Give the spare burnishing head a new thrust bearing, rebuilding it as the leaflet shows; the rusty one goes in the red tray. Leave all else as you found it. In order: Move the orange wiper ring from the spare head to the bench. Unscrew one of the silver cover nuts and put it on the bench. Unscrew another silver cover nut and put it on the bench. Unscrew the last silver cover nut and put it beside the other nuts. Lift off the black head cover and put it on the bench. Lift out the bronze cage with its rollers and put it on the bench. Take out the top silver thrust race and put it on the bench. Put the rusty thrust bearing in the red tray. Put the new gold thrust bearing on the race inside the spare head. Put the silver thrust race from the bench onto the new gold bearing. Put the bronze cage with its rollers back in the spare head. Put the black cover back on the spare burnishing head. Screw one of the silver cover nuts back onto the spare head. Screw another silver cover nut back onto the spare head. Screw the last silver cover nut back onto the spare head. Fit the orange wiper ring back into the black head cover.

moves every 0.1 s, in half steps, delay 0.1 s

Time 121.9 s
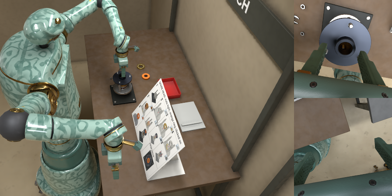C548 R483744387500600500512500401110e415668373 L479778548500600501522500402057e448700608

L499536498
L500528500
L500514500
L498504501
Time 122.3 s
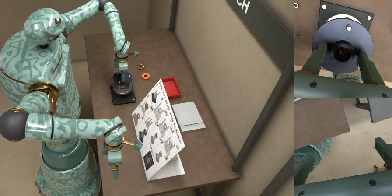C548 R483744387500600500512500401110e415668373 L479785547500600500522500402057e449704608

hold
L498500501500500500481
L500498500
hold
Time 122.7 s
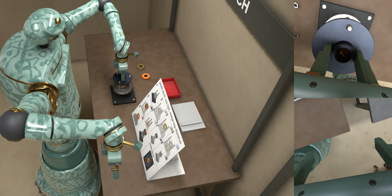C548 R483744387500600500512500401110e415668373 L479785547500600500522500402042e449704608

hold
L500498500500500500496
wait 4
L502496499
hold
hold
L500484500500500500490
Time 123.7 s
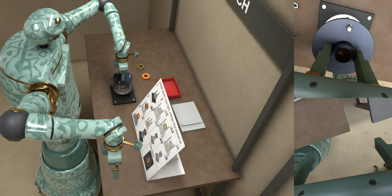C548 R483744387500600500512500401110e415668373 L479785547500600500522500402042e449704608

L499472498
L499458498
L498450501
L491450513
